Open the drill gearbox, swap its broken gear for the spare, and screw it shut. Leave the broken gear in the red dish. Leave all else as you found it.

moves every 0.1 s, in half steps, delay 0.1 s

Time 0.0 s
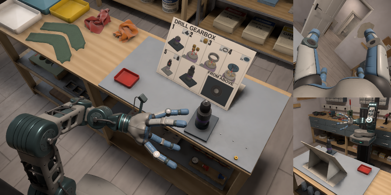C554 R512682349596507473472508404161t500407658i593500658m500593658r407500658e416643333

hold
R500494500
R500480500e500482500
R500464500e500464500
R501454498e498456499
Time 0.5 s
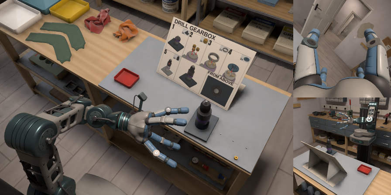C554 R511679349596507473472508404161t500407658i593500658m500593658r407500658e416642332

R500452500e499456497
R500454500e500456500
R502466501e503458506
R502484501e503474506
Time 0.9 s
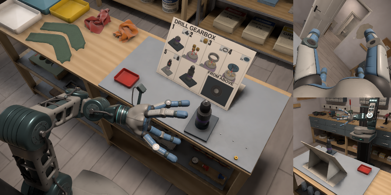C554 R512669349596507473472508404161t500407658i593500658m500593658r407500658e416632332

R500496500
hold
hold
hold
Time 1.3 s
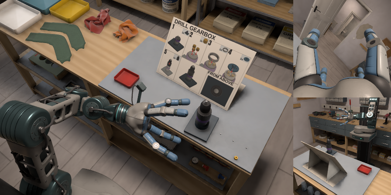C554 R512668349596507473472507404161t500407658i593500658m500593658r407500658e416629333

R506504510507500504500
R511510520515500511500t500502500i498500500m500498500r502500500
R520520537527500521500t500505502i492500503m500492503r508500503
R528528551538500527500t500504500i496500500m500496500r504500500
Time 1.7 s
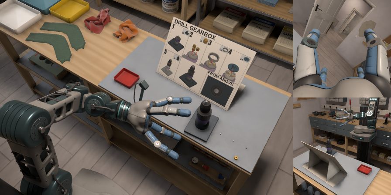C554 R513670352595515473471513405161t500408658i592500658m500592658r408500658e416629333

R532532560544502532500t500504501i494500502m500494502r506500502
R533532563547504534500t500511503i483500504m500483504r517500504
R534532566546506536500t500503499i499500499m500499499r501500499
R534532566546506536500t500500498
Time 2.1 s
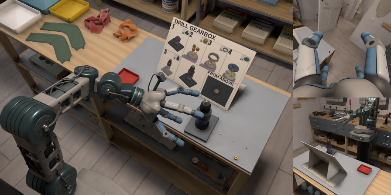C554 R520677365588544480463536414144t500417660i580500661m500580661r420500661e419628335

R536534565545508538500t500498497i506500496m500506496r494500496
R536534562542512538500t500502499i501500498m500501498r500500498
R537536563542514538500t500504500i497500499m500497499r503500499
R536536565541516540500t500505500i496500500m500496500r504500500
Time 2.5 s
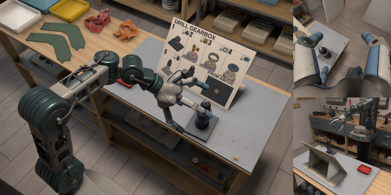C554 R527685380571570492445548432148t500417657i584500658m500584658r416500658e428628341

R537536563540516542500t500505500i495500500m500495500r505500500
R537534561537516540500t500505500i495500500m500495500r505500500
R526524543527512529500i496500500m500496500r504500500e553522524
R514514524515508518500t500501500i499500500m500499500r501500500
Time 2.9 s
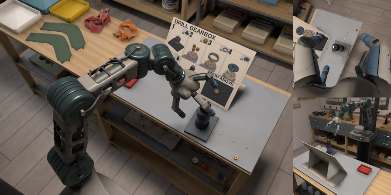C554 R534693393548588506424545453136t500423657i578500658m500578658r422500658e442630350

R507506516510506510500t500506500i491500501m500491501r509500501
R513506517508504509500t500501500i497500500m500497500r502500500
R512512516509504512500t500505501i493500501m500493501r507500501e537610508
R505512512510504510500t500498500i502500499m500502499r498500499e540620507
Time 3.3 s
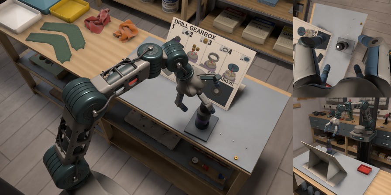C554 R536695398540591510418540459128t500427658i573500658m500573658r427500658e449635353

R505516512510506510500e540602511
R513516514509506512500t500498499i502500499m500502499r498500499e540578514
R514512520509506512500e547576527
R510510515507506511500e541562529
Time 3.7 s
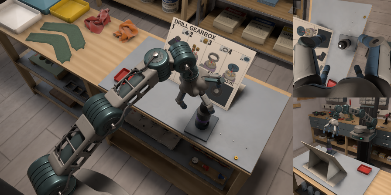C554 R537697400533593515414537464130t500426657i574500657m500574657r426500657e457656355

R504506509
hold
hold
hold
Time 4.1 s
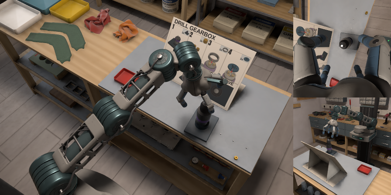C554 R538698402529594517411533468129t500426657i574500657m500574657r426500657e462664359

R505510503495496504500t500504501i496500501m500496501r504500501
R510520503491490511500t500509501i488500501m500488501r512500501
R518536506485482519500t500506500i490500500m500489500r511500500
R522554506478476526500t500509499i490500499m500490499r510500499e559480546
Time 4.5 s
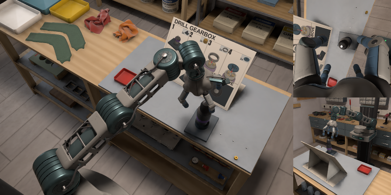C554 R539701403523596514411527462117t500432658i567500658m500567658r433500658e465663361

R526572508478474529500t500511499i490500499m500490499r510500499
R524588507481476528500t500512500i488500500m500488500r512500500e573516545
R515592502489484519500t500513500i488500500m500488500r512500500
R506588501495494509500t500504500i494500500m500494500r506500500
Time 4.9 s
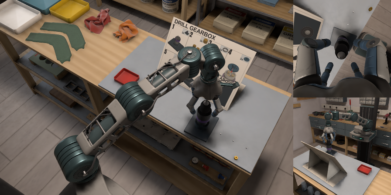C554 R544718404502600501417502444092t500445657i555500657m500555657r445500657e479662370

R499566502499498502500t500512498i482500497m500482497r518500497
R500540500t500509500i491500500m500491500r509500500
R501520498t500511501i489500501m500489501r511500501
Rt500510501i491500501m500491501r509500501
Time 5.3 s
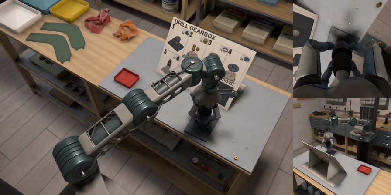C554 R544731404499600500418499443066t500457657i541500657m500541657r459500657e482674372

Rt500506500i496500500m500496500r504500500
Rt500502499m500498499r503500499
Rt500511496i483500494m500486495r514500495
Rt500520492i470500487m500473488r527500488
Rt500525489i462500481m500466483r534500483
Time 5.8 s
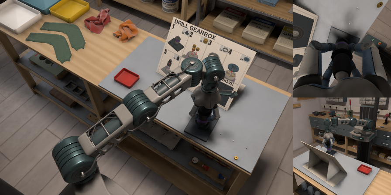C554 R544731404500600500418500443055t500461657i538500658m500535657r465500657e482675372

Rt500525490i463500482m500468484r533500484
R498498499500492500500
R499498497500452500500
R499498497500410500500
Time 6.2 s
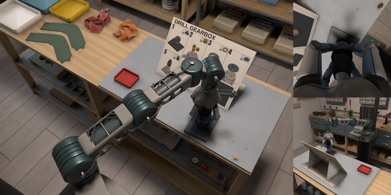C554 R544731404500600500422500438052t500462657i537500657m500533656r467500656e481675372

R500498496502388501500
R502498497502388501500t500518493i471500488m500476489r524500489
R502498497500410500500t500506498i490500497m500491497r509500497
R501498498500436500500t500499500i501500500m500501500r499500500e499500502
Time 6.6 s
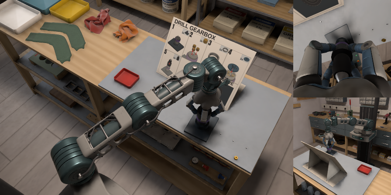C554 R544731403500600500487500401053t500462657i537500657m500533656r466500656e482674369

R501498498500466500500t500497500i503500500m500503500r497500500
Rt500497500i503500500m500504500r496500500
hold
hold
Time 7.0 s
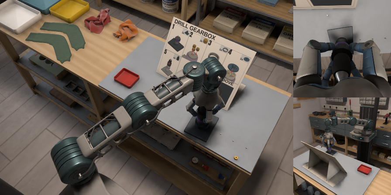C554 R544731403500600500509500400060t500458657i541500657m500536656r463500657e481674369

R502500504500546500500t500501500i501500500m500504500r496500500
R504500505500594500500t500500501i501500500m500505501
R501502505500612500500i501500500r496500501
R501500503498610499500t500504501i495500500m500497501r503500501
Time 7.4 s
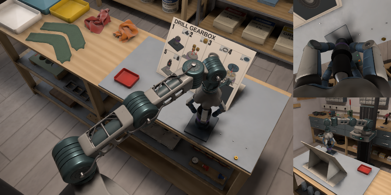C554 R545731404500600500465500406064t500458657i542500657m500541657r459500657e482675371

R500500500498588499500t500505500i495500500
R500500500500560500500t500506500i495500500m500495500r505500500
R500500500500530500500t500506500i495500500m500495500r505500500
R500500500t500501500i499500500m500499500r501500500
